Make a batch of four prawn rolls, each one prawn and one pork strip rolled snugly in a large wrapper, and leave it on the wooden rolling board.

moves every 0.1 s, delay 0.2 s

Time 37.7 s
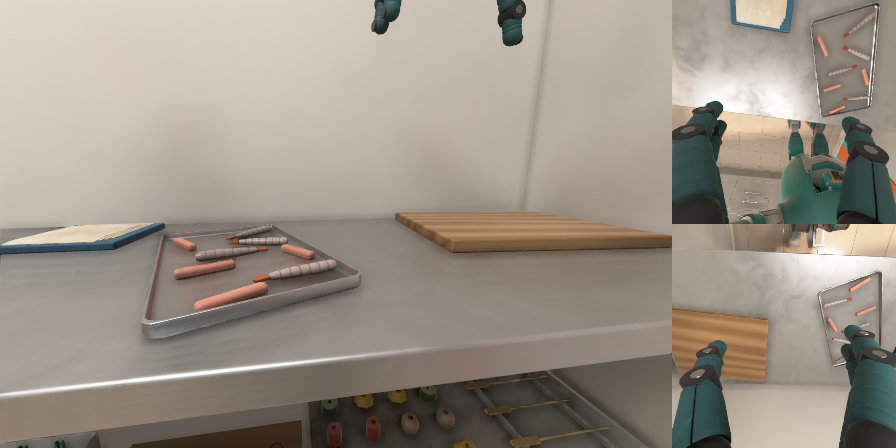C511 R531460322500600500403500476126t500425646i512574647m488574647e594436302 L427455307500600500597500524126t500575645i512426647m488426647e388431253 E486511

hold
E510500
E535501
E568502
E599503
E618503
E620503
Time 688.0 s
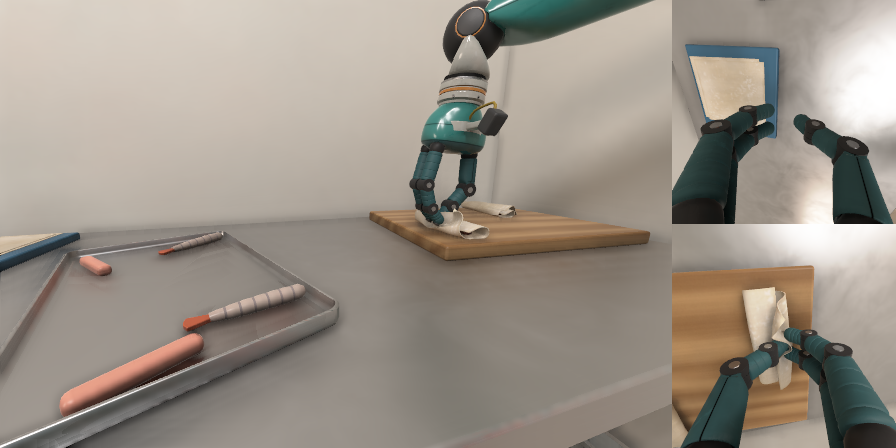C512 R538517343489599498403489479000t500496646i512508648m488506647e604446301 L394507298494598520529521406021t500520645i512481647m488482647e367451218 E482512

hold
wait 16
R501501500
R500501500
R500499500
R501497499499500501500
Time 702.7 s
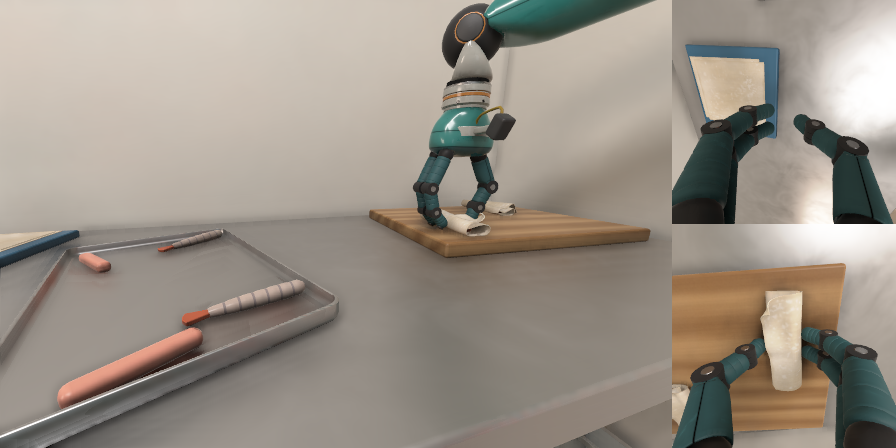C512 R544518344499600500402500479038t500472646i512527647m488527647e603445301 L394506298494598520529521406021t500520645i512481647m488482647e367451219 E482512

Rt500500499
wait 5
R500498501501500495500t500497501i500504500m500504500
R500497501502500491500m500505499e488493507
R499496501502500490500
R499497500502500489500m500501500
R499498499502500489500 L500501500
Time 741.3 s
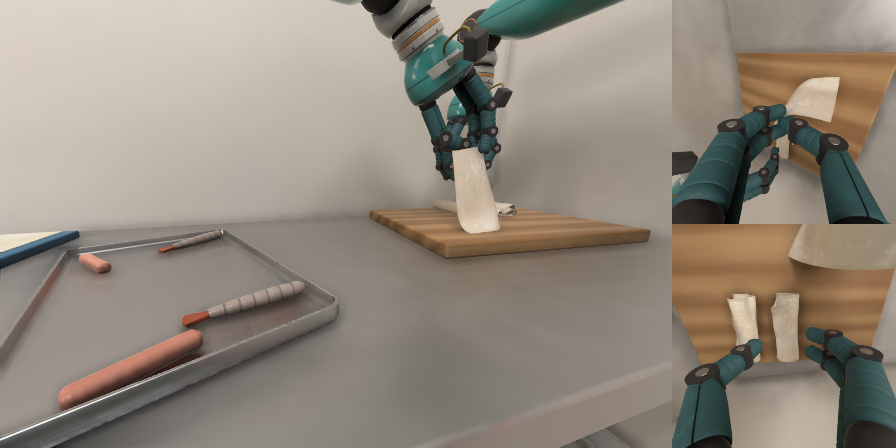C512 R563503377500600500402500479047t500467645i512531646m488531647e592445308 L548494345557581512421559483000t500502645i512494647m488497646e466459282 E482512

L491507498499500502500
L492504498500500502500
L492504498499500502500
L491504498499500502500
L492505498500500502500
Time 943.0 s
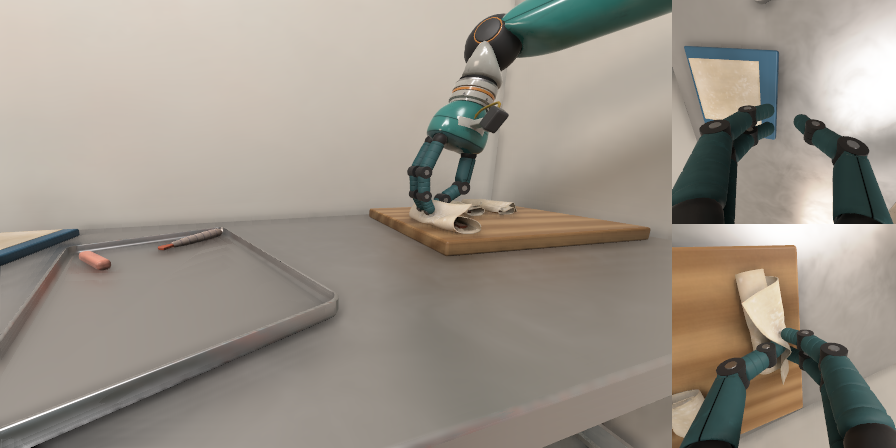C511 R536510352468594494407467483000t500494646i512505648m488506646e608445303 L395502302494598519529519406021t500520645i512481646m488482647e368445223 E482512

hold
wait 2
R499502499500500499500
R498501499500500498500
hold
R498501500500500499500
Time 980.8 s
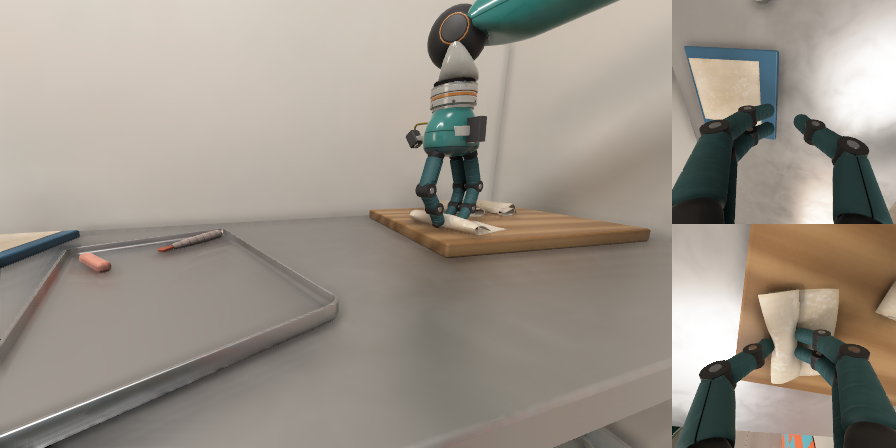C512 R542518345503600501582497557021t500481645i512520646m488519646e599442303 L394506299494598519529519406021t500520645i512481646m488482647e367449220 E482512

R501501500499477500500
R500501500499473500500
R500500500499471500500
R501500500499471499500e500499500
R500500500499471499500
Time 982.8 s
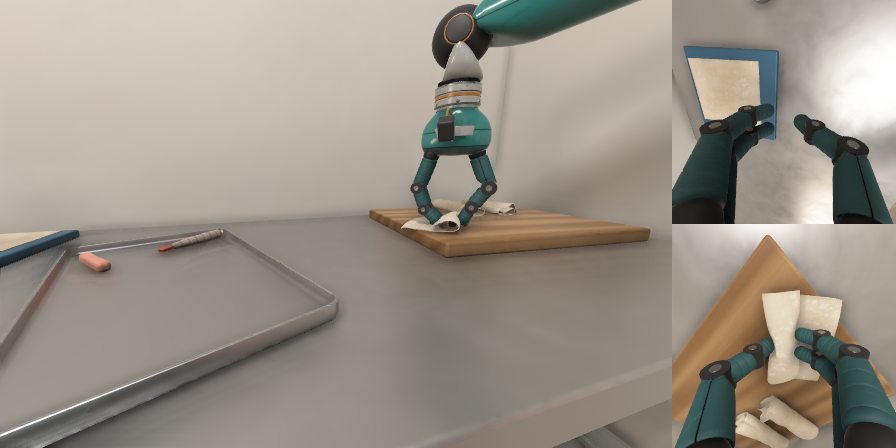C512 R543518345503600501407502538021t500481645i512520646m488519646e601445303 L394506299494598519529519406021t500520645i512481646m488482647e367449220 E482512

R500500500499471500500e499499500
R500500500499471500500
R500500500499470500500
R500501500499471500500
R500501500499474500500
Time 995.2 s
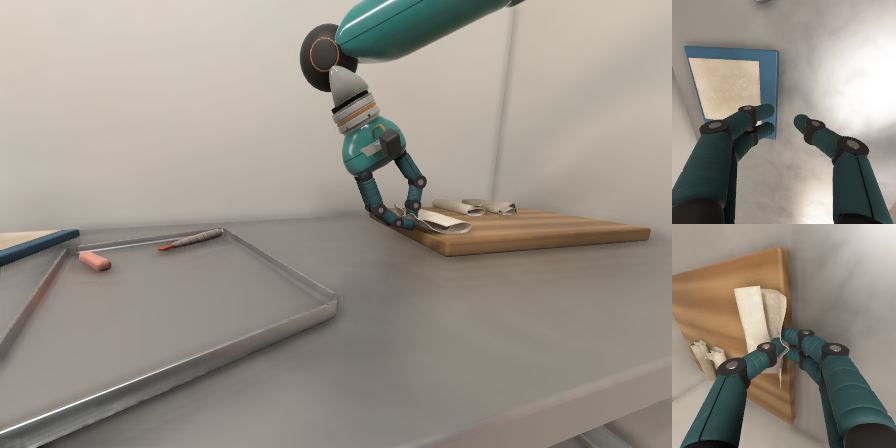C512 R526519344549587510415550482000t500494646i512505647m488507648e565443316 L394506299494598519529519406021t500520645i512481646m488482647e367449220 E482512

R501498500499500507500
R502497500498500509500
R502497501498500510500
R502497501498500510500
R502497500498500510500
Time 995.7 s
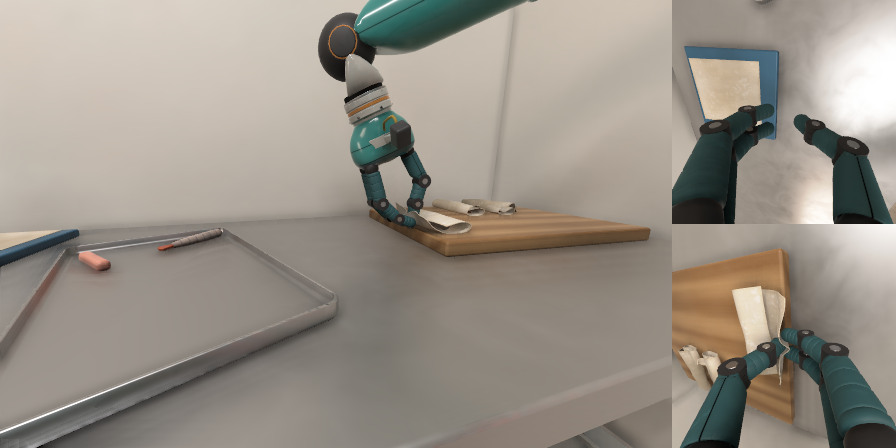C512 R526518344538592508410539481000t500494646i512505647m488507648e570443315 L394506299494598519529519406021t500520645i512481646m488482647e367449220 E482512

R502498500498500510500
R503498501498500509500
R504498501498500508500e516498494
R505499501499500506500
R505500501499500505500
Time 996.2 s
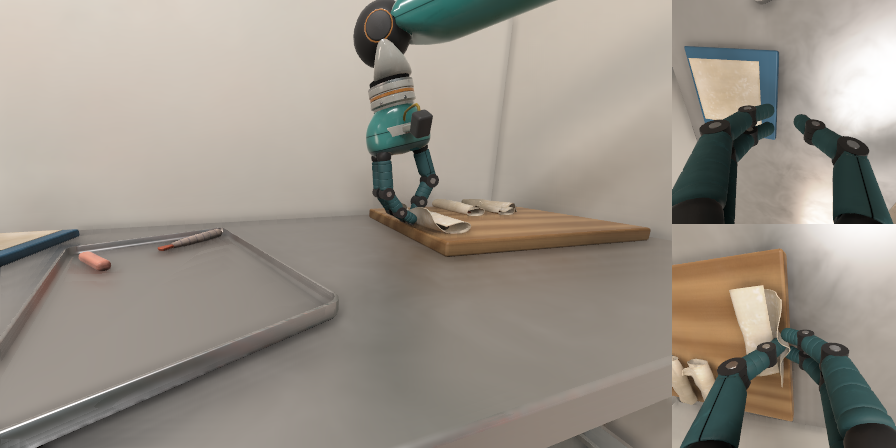C512 R528517345519598504404520480000t500494646i512505647m488507648e583443312 L394506299494598519529519406021t500520645i512481646m488482647e367449220 E482512

R504501501499500504500
R503500501
R503500501500500501500
hold
R501500500
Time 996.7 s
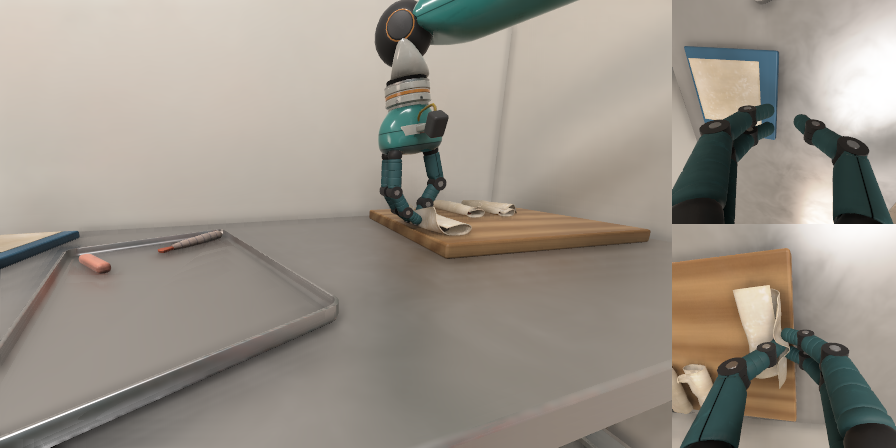C512 R530517345514599503403514480000t500494646i512505647m488507648e587444310 L394507299494598519529519406021t500520645i512481646m488482647e367449220 E482512

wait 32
R501500500
R501499500
R501498500499500501500
R502497501
R503497501500500502500
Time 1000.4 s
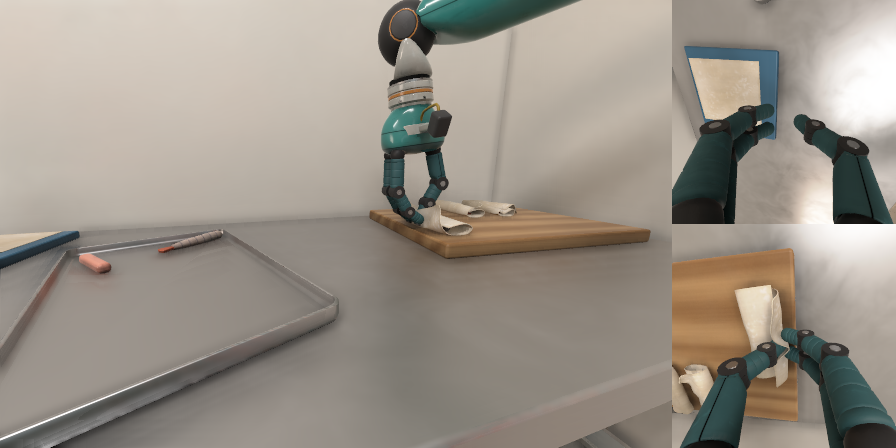C512 R530517345514599503403514480000t500494646i512505647m488507648e587444310 L395507299494598519529519406021t500520645i512481646m488482647e367449220 E482512

R502496501500500502500
R502497501499500502500
R503498501499500503500
R504498501500500504500
R505498500499500504500
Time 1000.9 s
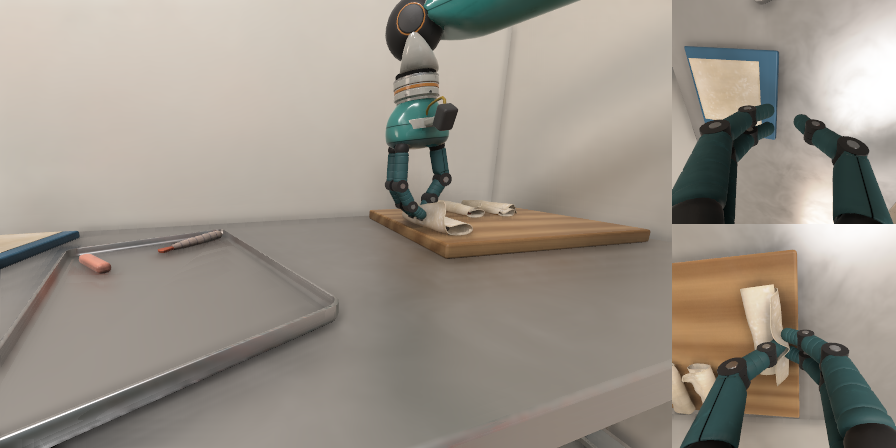C512 R531515346510600502403510480000t500494646i512505647m488507648e591444309 L394507299494598519529519406021t500520645i512481646m488482647e367449220 E482512

R505499500499500505500
R505500501499500506500
R504500501498500507500
R504500502498500507500
R505500502499500507500
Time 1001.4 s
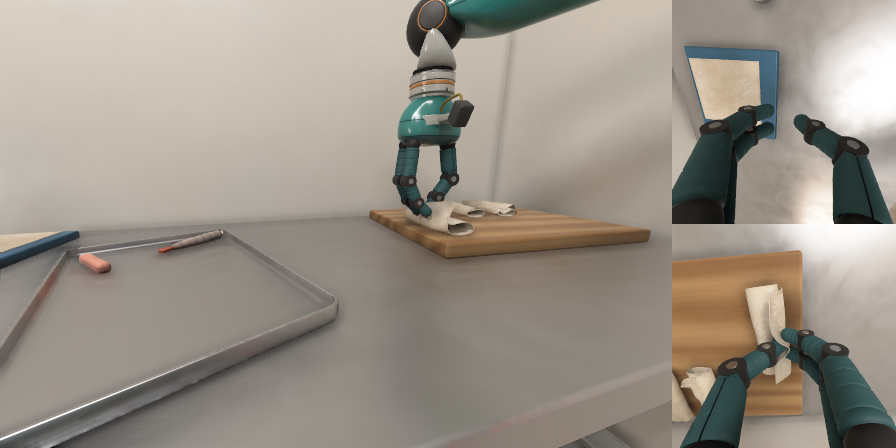C512 R534515346500600500402500479000t500494646i512505647m488507648e597445306 L395507299494598519529519406021t500520645i512481646m488482647e367449220 E482512

R505500501499500507500
R504500500499500506500
R503500501499500504500
hold
hold
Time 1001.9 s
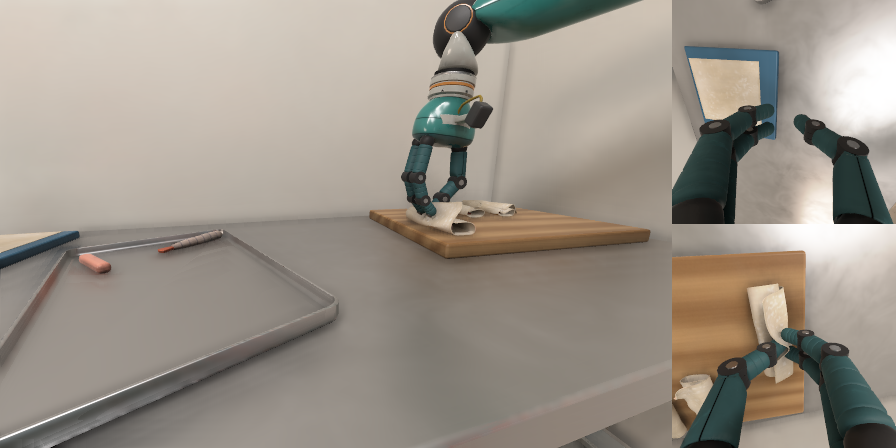C512 R536515346487599498403487480000t500494646i512505647m488507648e602447302 L395507299494598519529519406021t500520645i512481646m488482647e367449220 E482512

hold
hold
hold
hold
hold
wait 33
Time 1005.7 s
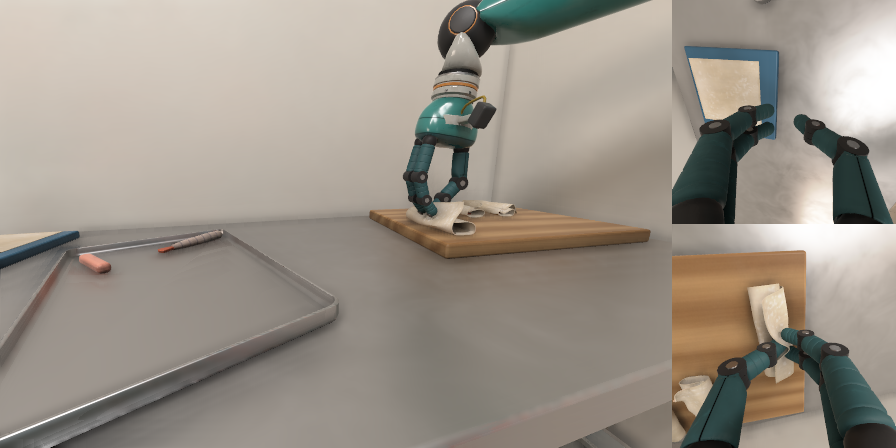C512 R536515347487599497403486480000t500494646i512505647m488507648e602447302 L395507299494598519529519406021t500520645i512481646m488482647e367449220 E482512

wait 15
R500499500500500501500
R501499500499500502500
R502499500499500503500
R502498501499501504500
R502497501499501505500
R503497501499501506500
R504498501499500506500
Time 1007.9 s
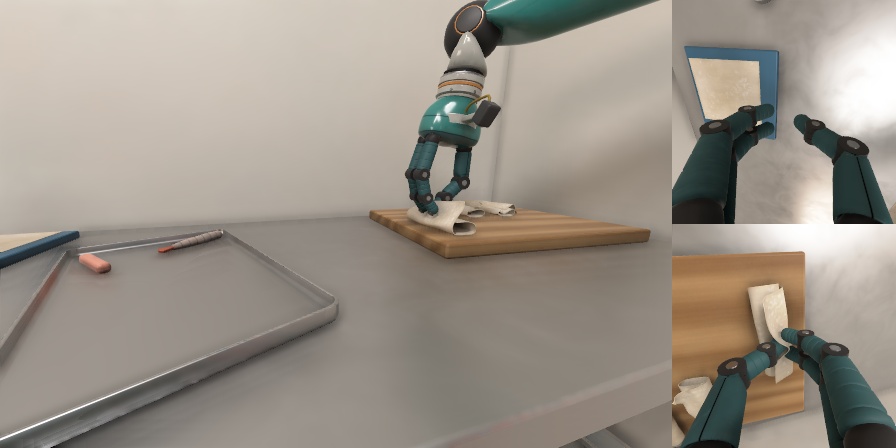C512 R536514347481598496404481481000t500494646i512505647m488507648e604447301 L395507299494598519529519406021t500520645i512481646m488482647e367449220 E482512

R504499501499500505500
R503500501499500504500
R501500501499500503500
hold
hold
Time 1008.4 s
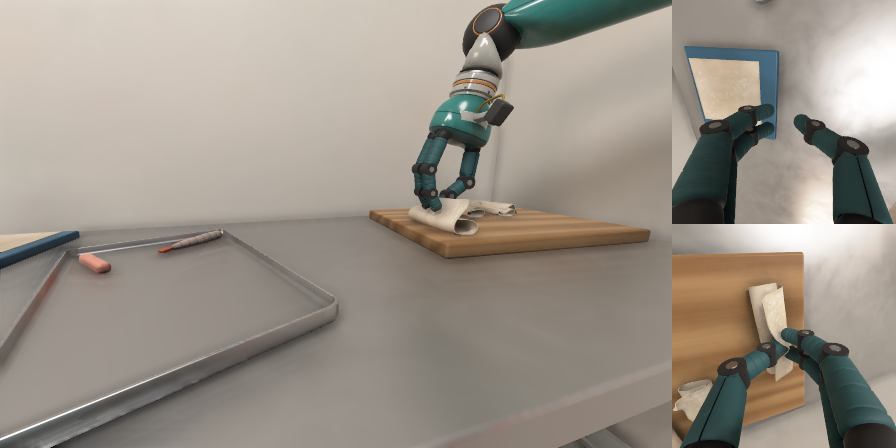C512 R538513347472596494406472481000t500494646i512505647m488507648e607448299 L395507299494598519529519406021t500520645i512481646m488482647e367449220 E482512

hold
hold
hold
hold
hold
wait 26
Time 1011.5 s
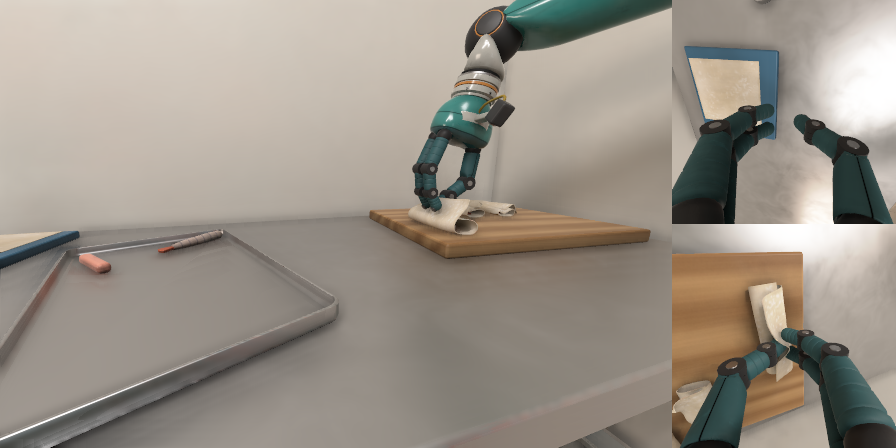C512 R538513347471596494406471482000t500494646i512505647m488507648e607448299 L395507299494598519529519406021t500520645i512481646m488482647e367449220 E482512

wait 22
R501500500500500501500
R503500499500500502500
R504500499500500503500
R503500500499500503500
R503501501499499503500
R503501501
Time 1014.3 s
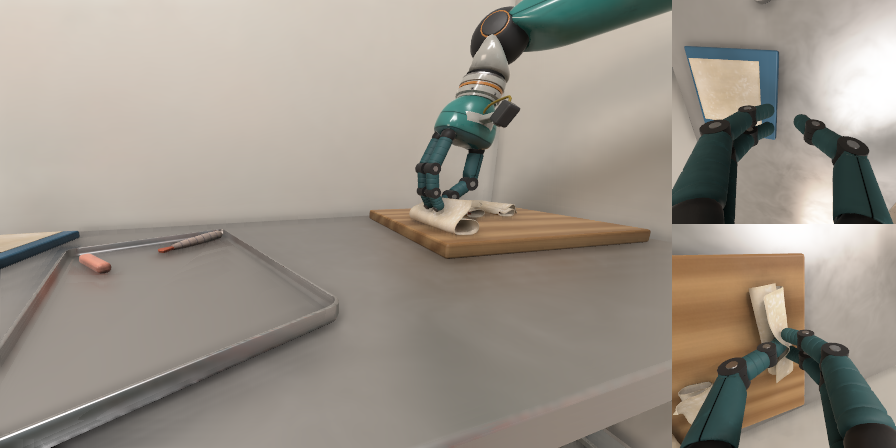C512 R539513347469595494407468482000t500494646i512505647m488507648e609449297 L395507299494598519529519406021t500520645i512481646m488482647e367449220 E482512

R503501501
R503501500
R504502500
R504502500
R504502500500499500500
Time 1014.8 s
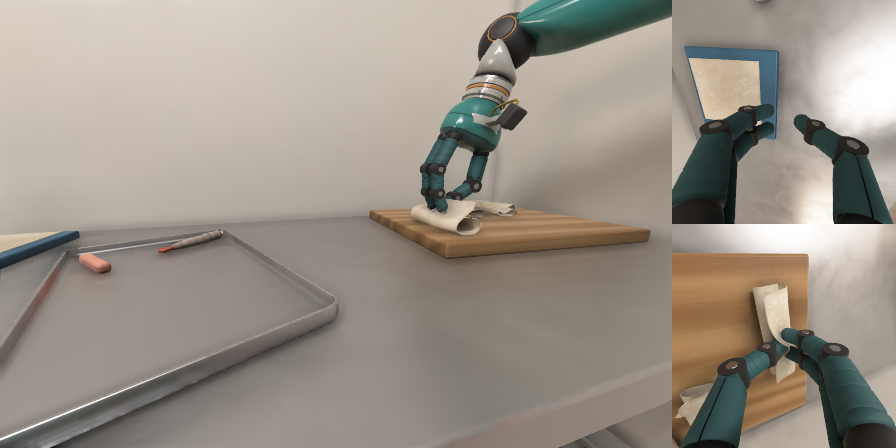C512 R541514347466594493408466481000t500494646i512505647m488507648e610449296 L395507299494598519529519406021t500520645i512481646m488482647e367449220 E482512

R504502500500499499500
hold
R500501501501499499500
hold
R500500500
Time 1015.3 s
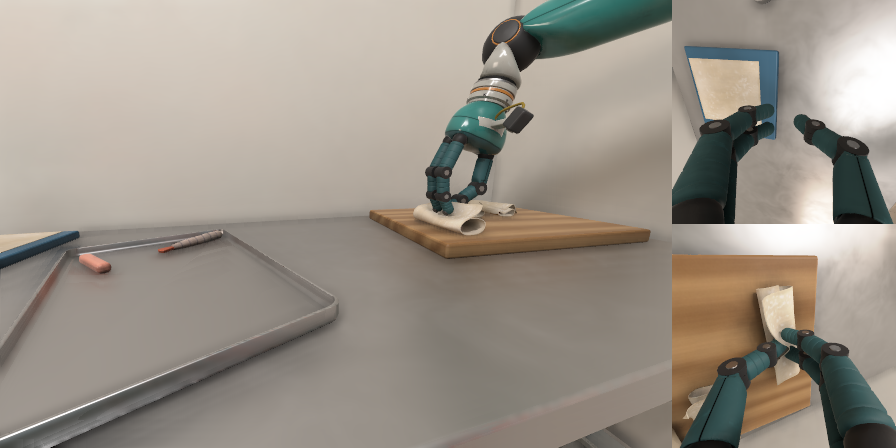C512 R543514347467594493408467480000t500494646i512505647m488507648e611450296 L395507299494598519529519406021t500520645i512481646m488482647e367449220 E482512

hold
hold
hold
hold
hold
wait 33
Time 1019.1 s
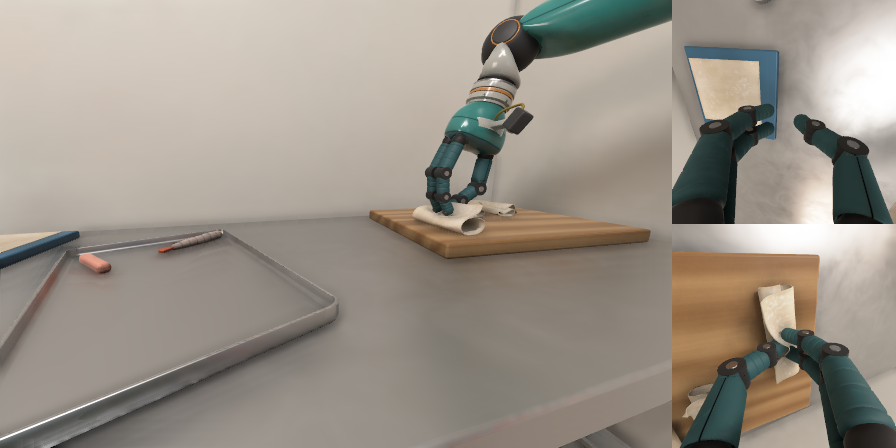C512 R543515348468594493408467479000t500495646i512505647m488507648e610450296 L395507299494598519529519406021t500520645i512481646m488482647e367449220 E482512

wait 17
R499500500500500498500
R498499500500500497500
R498499500501499495500
R499499499502499493500
R498498499502499493500
R498498499501499493500e492494505
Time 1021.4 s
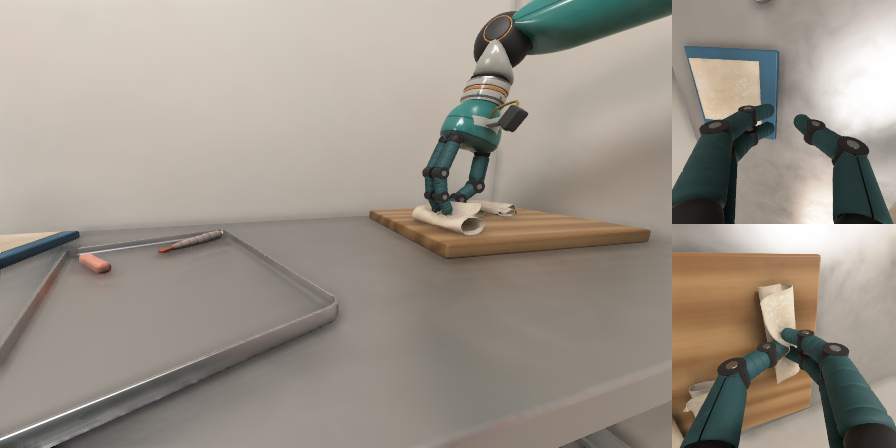C512 R542514348474596494406473478000t500495646i512505647m488507648e609449297 L395507299494598519529519406021t500520645i512481646m488482647e367449220 E482512

R498499500501499493500
R498499500502499493500
R498500499502499493500
R498499500502499493500
R499499500501499494500
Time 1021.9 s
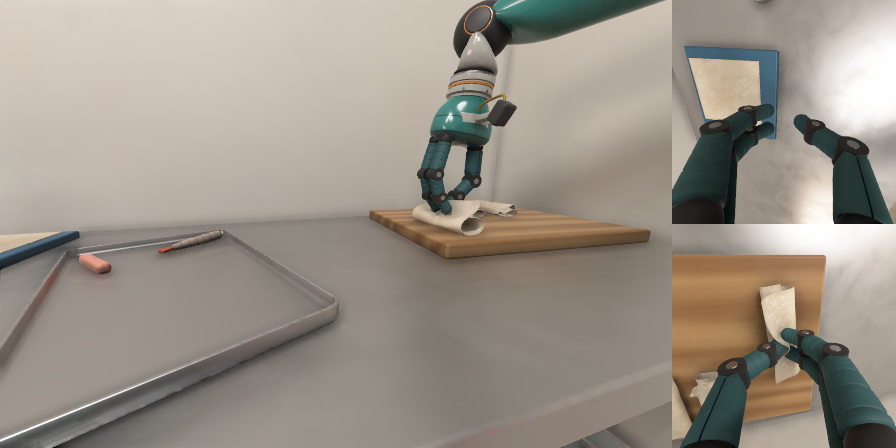C512 R541514347488599497404488476000t500495646i512505647m488507648e604447301 L395507299494598519529519406021t500520645i512481646m488482647e367449220 E482512

R499499499501499496500
R500500500
hold
hold
hold
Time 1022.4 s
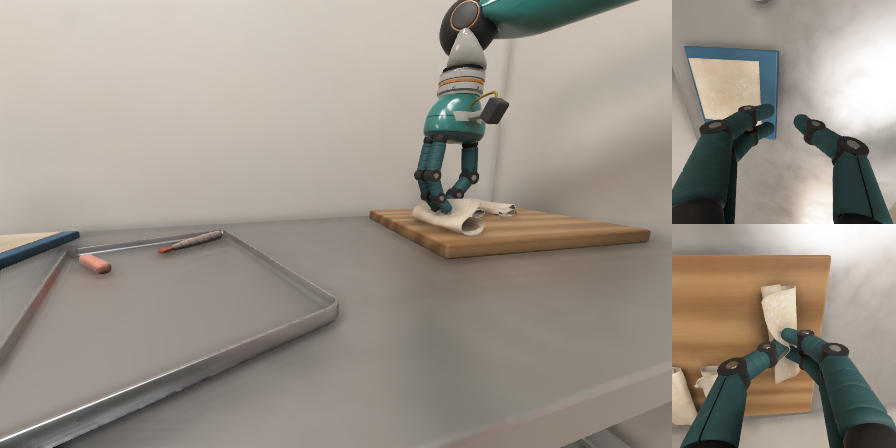C512 R541513347495600499404494474000t500495646i512505647m488507648e602446302 L395507299494598519529519406021t500520645i512481646m488482647e367449220 E482512

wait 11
R502501501500500499500t500506497i500494497m500494497
R505502502501500498500t500501498i500498498m500497498
R506502502t500496499i500503499m500502499
R505501502t500494500i500505499m500503499
R503500502t500494501i500505500m500504500
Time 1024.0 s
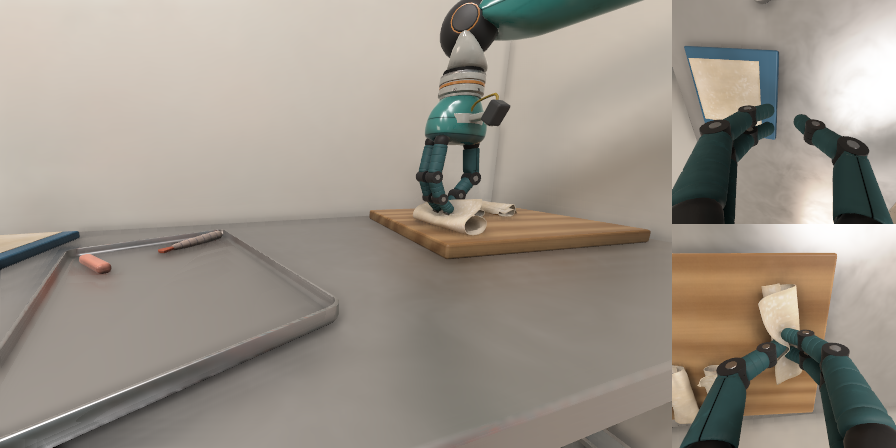C512 R543514348496600499403496474000t500494645i512506647m488507647e603446302 L395507299494598519529519406021t500520645i512481646m488482647e367449220 E482512

R502500501m500503500
Rt500499500m500501500
hold
hold
R503501500499499503500t500496500i500504500m500504500
R506502501498498508500t500496500
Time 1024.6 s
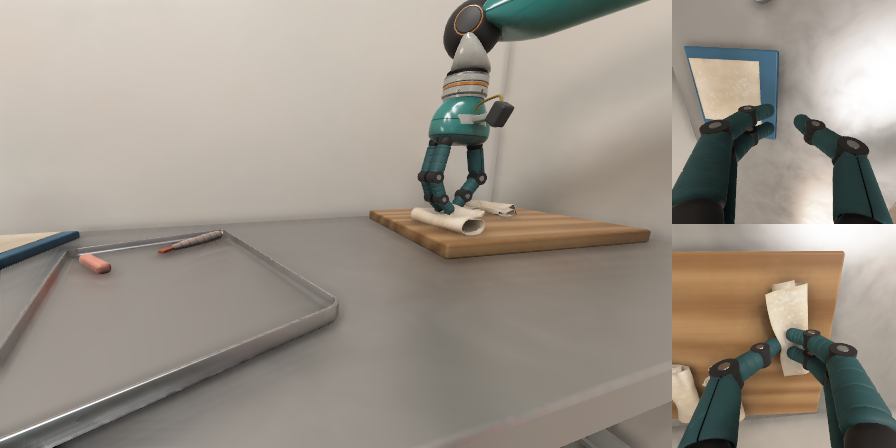C512 R544514348496600499403496474004t500489646i512510647m488510647e603447302 L395507299494598519529519406021t500520645i512481646m488482647e367449220 E482512

R505502502497498511500
R503502501496498512500
R503503501495498514500
R502502502495498515500
R502502502496499513500
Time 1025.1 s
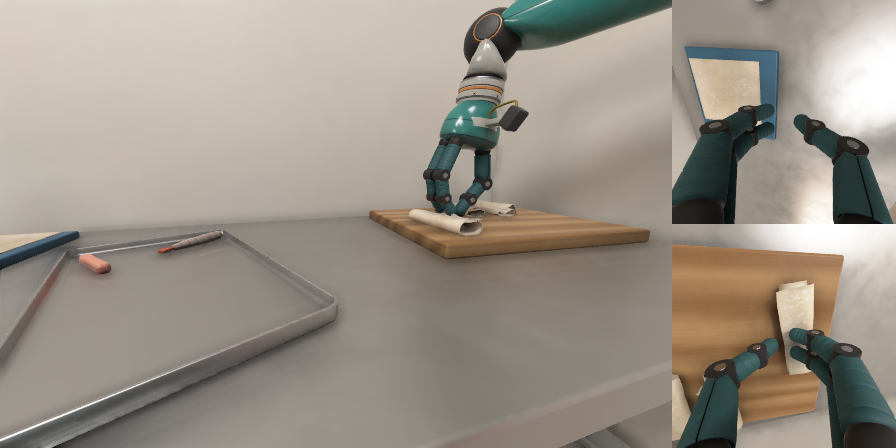C512 R545515349479598493407478472012t500485646i512514647m488514647e609449298 L394507299494598519529519406021t500520645i512481646m488482647e367449220 E482512

R502502501497499511500
R502502500498500508500
R500501500498500505500
R500500500499500503500
hold
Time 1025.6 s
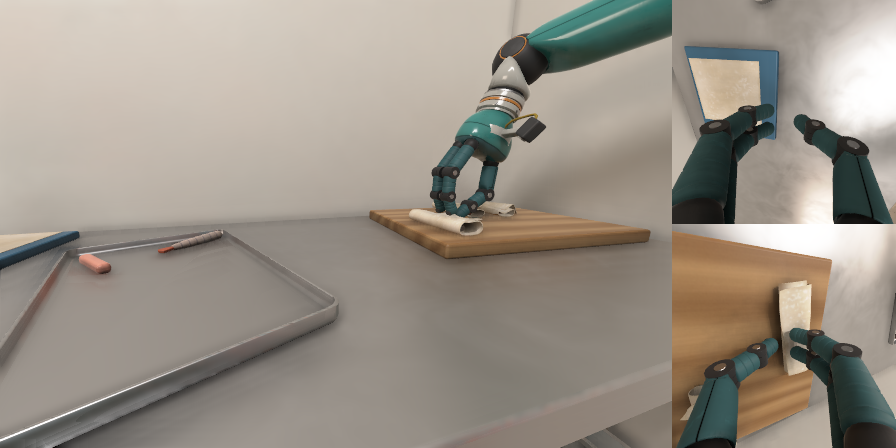C512 R546516349460591487414458472012t500485646i512514647m488514647e611452296 L395507299494598519529519406021t500520645i512481646m488482647e367449220 E482512

hold
hold
R500500499
R501500499
R501498500
hold
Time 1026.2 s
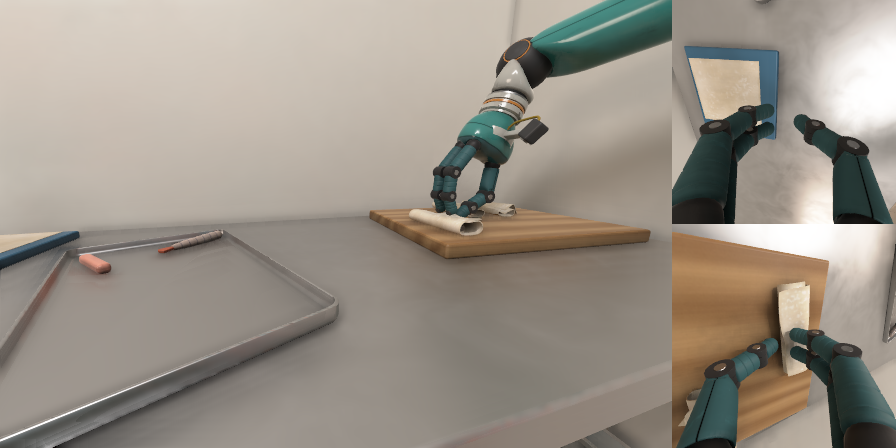C512 R546516349458590487415456472012t500485646i512514647m488514647e612452295 L395507299494598519529519406021t500520645i512481646m488482647e367449220 E482512

R500498500
R500498500
hold
hold
hold
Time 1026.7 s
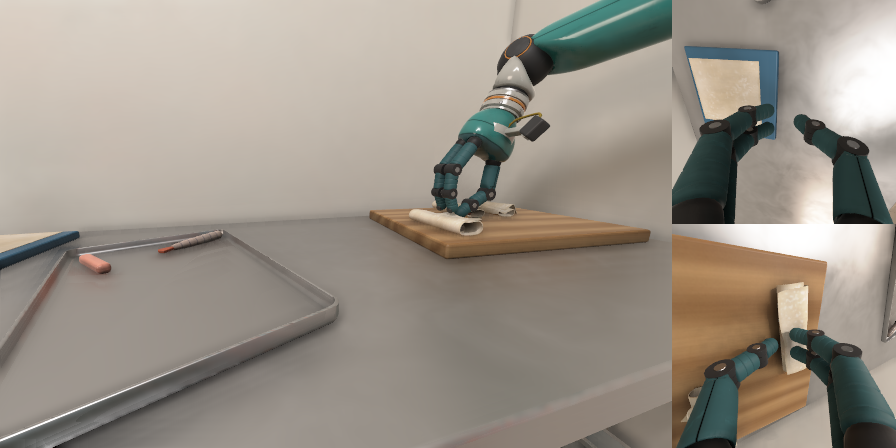C512 R546515349458590487415456472012t500485646i512514647m488514647e612452295 L395507299494598519529519406021t500520645i512481646m488482647e367449220 E482512

R499499499501500497500t500492500i500508500m500508500
R498497499502500494500t500485500i500515500m500515500
R497496499503500491500e494492503
R496496498503499489500
R495495498504500488500
R494496498504500488500
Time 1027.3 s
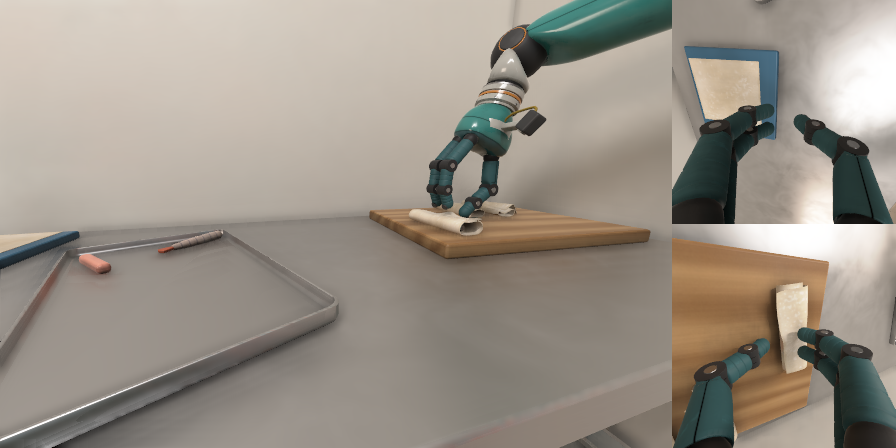C512 R546514349466593489411464472035t500473646i512525647m488525647e611450296 L395507299494598519529519406021t500520645i512481646m488482647e367450220 E482512

R492498498504499488500
R491500497504499488500
R493501497504500489500
R494502497503500490500
R495505497502500492500
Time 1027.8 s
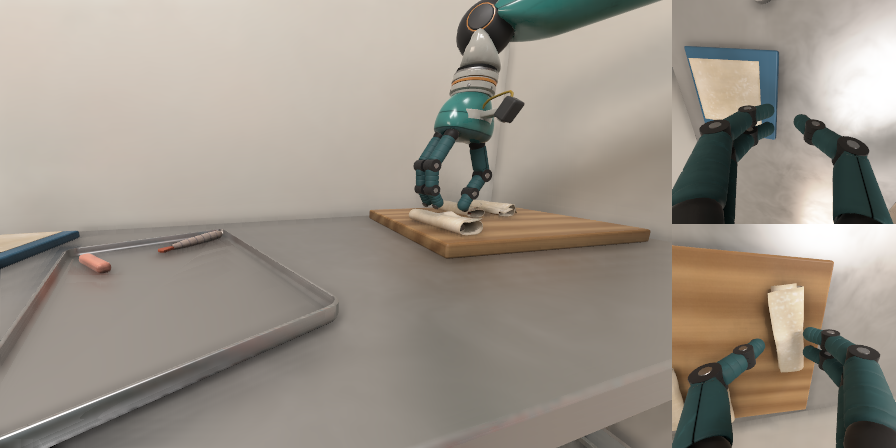C512 R542513347488599496406487469042t500470646i512529647m488529647e605447300 L394506299494598519529519406021t500520645i512481646m488482647e367449220 E482512

R497507499502500494500
R499507500501500496500
R499507500501500498500
R499507500501500499500
R500505500
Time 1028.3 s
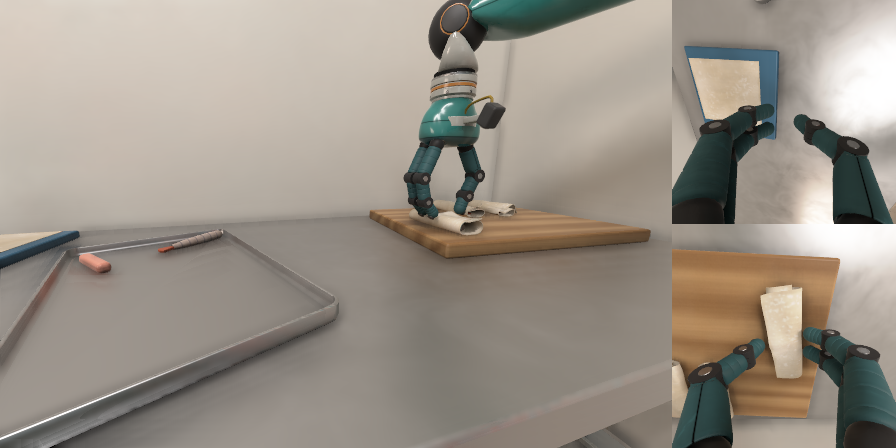C512 R541515347502600500405502469042t500470646i512529647m488529647e600446304 L395506299494598519529519406021t500520645i512481646m488482647e367449220 E482512

R500503500
hold
hold
hold
R502500500
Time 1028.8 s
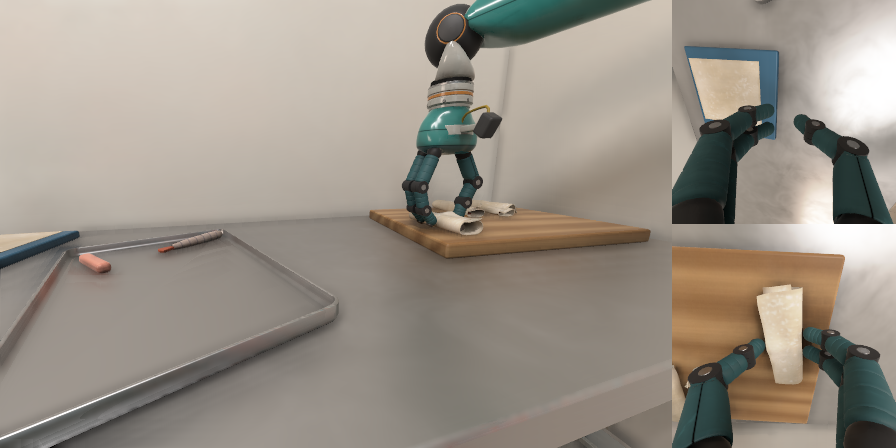C512 R540518347503600501405503469042t500470646i512529647m488529647e600447304 L395506299494598519529519406021t500520645i512481646m488482647e367449220 E482512

R503500500
R504501500
R504502501500501500500
R505501501
R505500500500501500500
R505499499500501500500
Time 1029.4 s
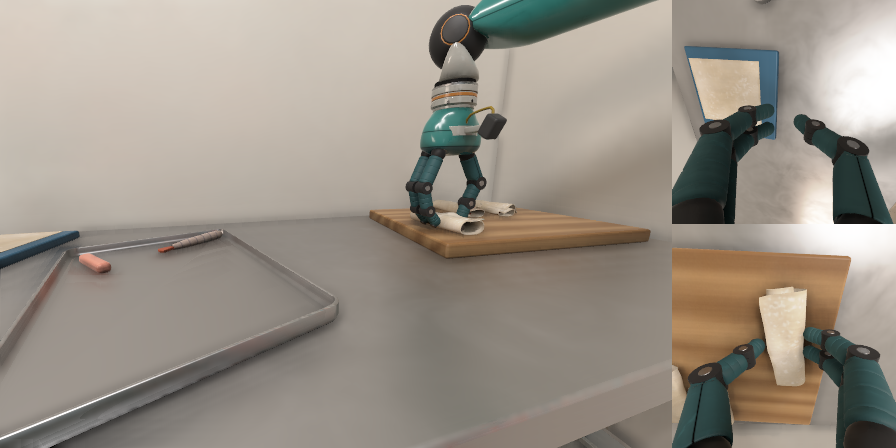C512 R542518347503600501405503469042t500470646i512529647m488529647e601447303 L395506299494598519529519406021t500520645i512481646m488482647e367449220 E482512

R505499500500502500500
R505500500
R505501500
R504500500500501500500
R503500500e499496499
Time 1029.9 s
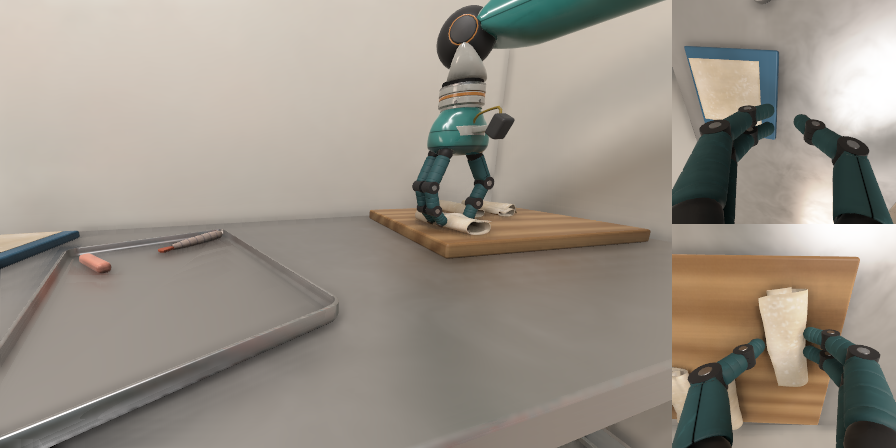C512 R545518347503600501404503472042t500470646i512529647m488529647e603447302 L394506299494598519529519406021t500520645i512481646m488482647e367449220 E482512

hold
hold
hold
hold
R502500500500501500500
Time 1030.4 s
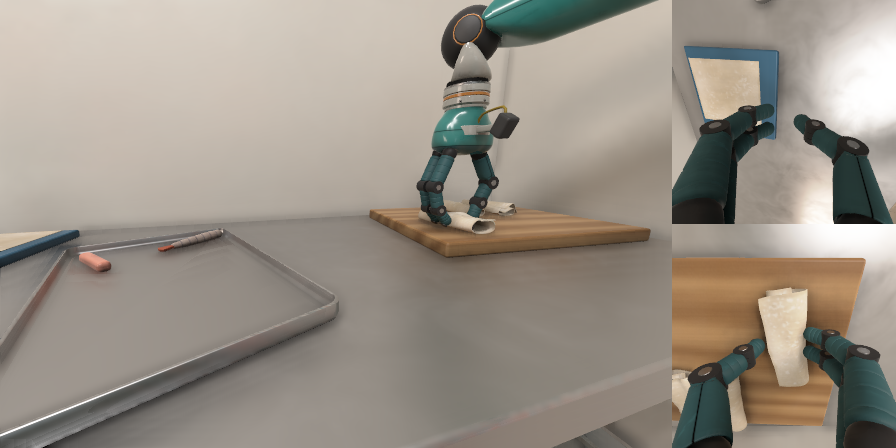C512 R546518347503600501404503472042t500470646i512529647m488529647e603446302 L395506299494598519529519406021t500520645i512481646m488482647e367449220 E482512

R504500500
R506501499500501500500
R507501498500502500500
R507500498500502500500
R506499498500502499500
R506499499500502499500
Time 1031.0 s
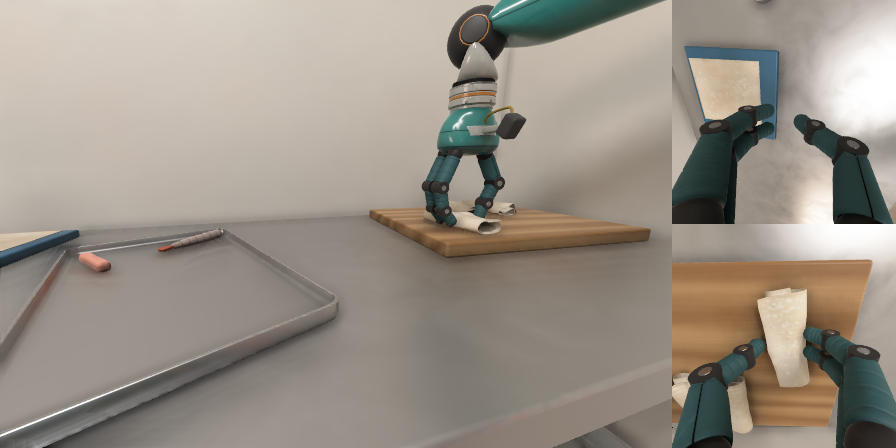C512 R549518346503600501403503475042t500470646i512529647m488529647e605446300 L395506299494598519529519406021t500520645i512481646m488482647e367449220 E482512

R507500499500502500500
R508500499
R508500499500501500500
R508500499500502500500
R507500499
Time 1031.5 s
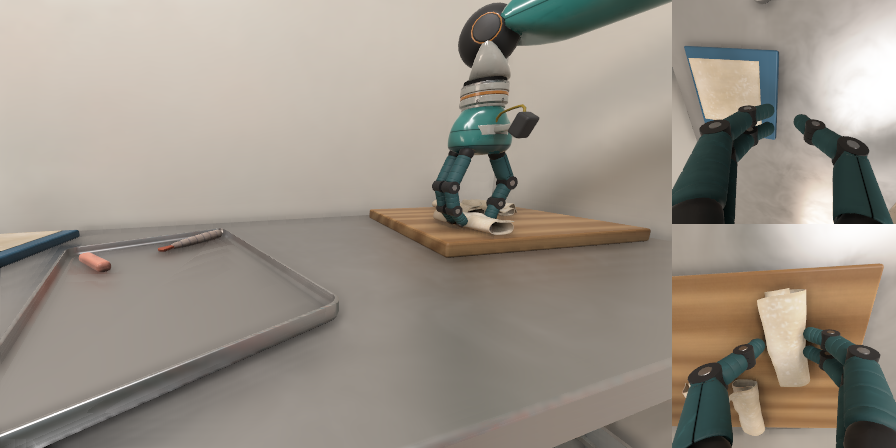C512 R552518346503600501403503478042t500470646i512529647m488529647e607446298 L395506299494598519529519406021t500520645i512481646m488482647e367449220 E482512

R507500499500501500500
R507500499
R506500500500501500500
R505501500
hold
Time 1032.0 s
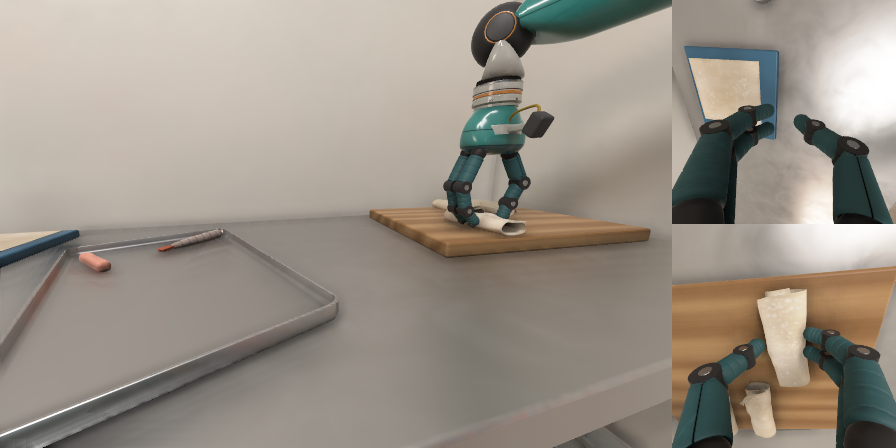C512 R556518345503600501402503480042t500470646i512529647m488529647e610447296 L395506299494598519529519406021t500520645i512481646m488482647e367449220 E482512

hold
hold
R499500500t500496500i500504500m500504500
R498500500m500505500
R498500500m500504500
R497500500m500501500
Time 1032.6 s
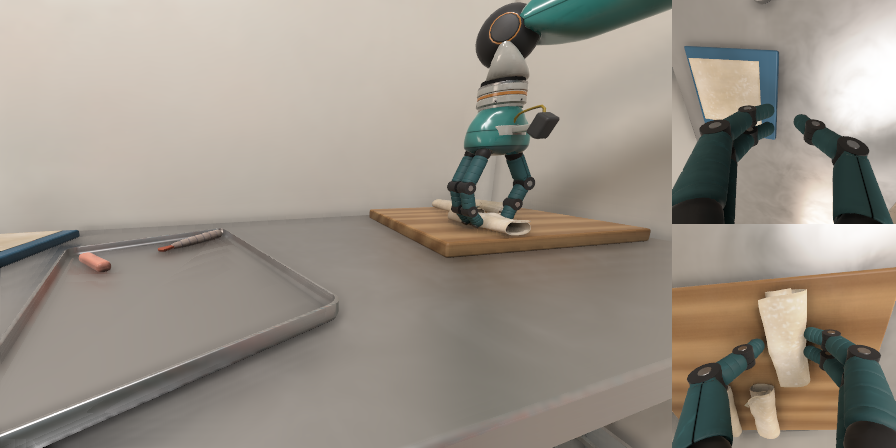C512 R557518345503600501402503481047t500467646i512531647m488532647e610447295 L395506299494598519529519406021t500520645i512481646m488482647e367449220 E482512

hold
hold
hold
R501499500
R502499501499499500500
R503499501
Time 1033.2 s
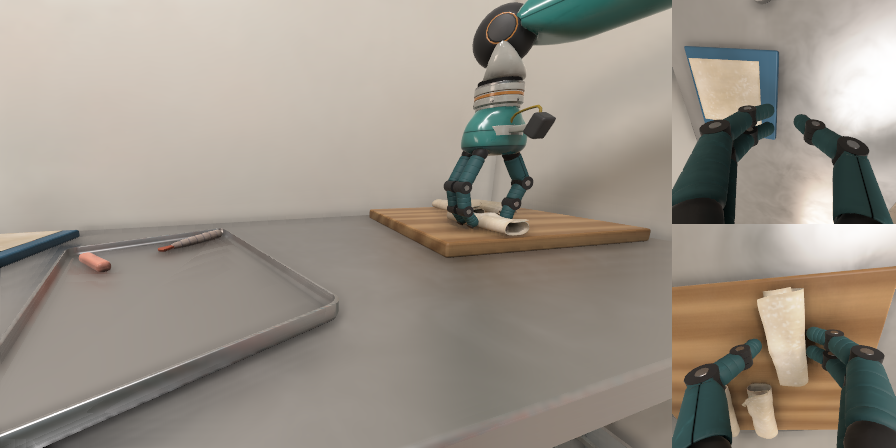C512 R557518345503600501402503481050t500466646i512533647m488533647e610447296 L395506299494598519529519406021t500520645i512481646m488482647e367449220 E482512

R504500501500499500500
R505499501
R505499501
R504500501
R504501501
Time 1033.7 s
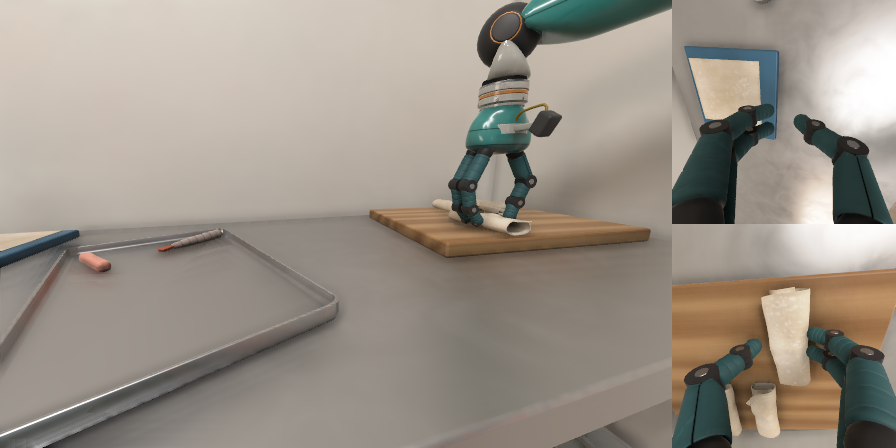C512 R559517346503600501402503479050t500466646i512533647m488533647e611447295 L395506299494598519529519406021t500520645i512481646m488482647e367449220 E482512

R505500501
R506500502
R506501501
R505501500
R504500501
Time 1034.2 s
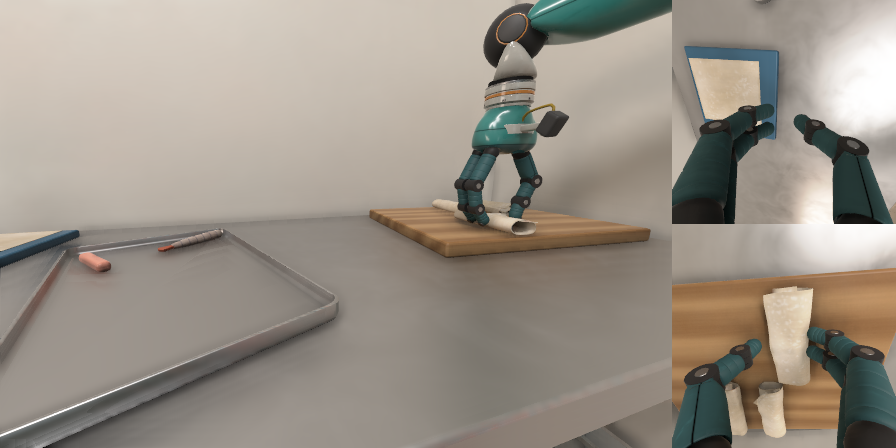C512 R562517346503600501402503479050t500466646i512533647m488533647e612447294 L395506299494598519529519406021t500520645i512481646m488482647e367449220 E482512

R504500502
R504500501
R504500501
R504500501
hold
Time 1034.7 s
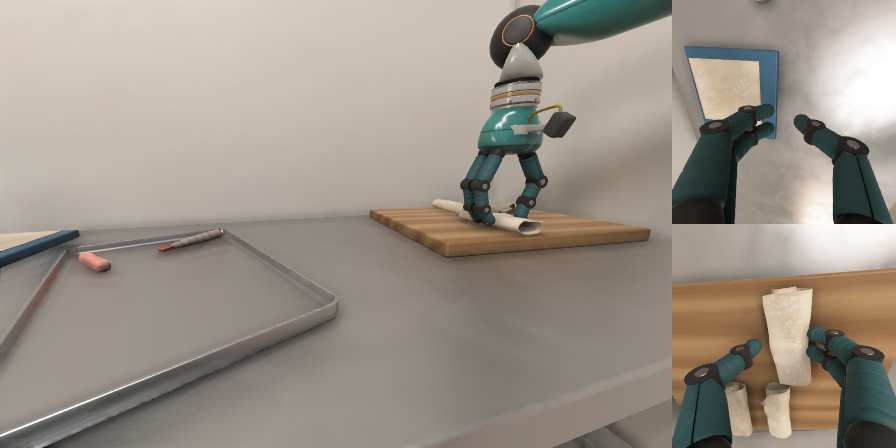C512 R564517347503600500402503479050t500466646i512533647m488533647e613447293 L395506299494598519529519406021t500520645i512481646m488482647e367449220 E482512

hold
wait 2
R502500501
R503499501
R504499501
R504500501
